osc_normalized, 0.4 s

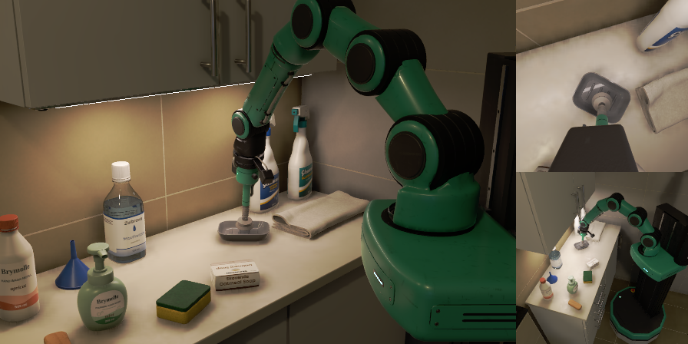R 340 -482 33, 6 -25 -97, -85 -52 8, 0. Camera 316 775 534, -1 -96 -28, -100 1 0

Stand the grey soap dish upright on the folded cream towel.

[0.008, -0.026, -0.114, 0.002, -0.008, -0.014, 1.00]
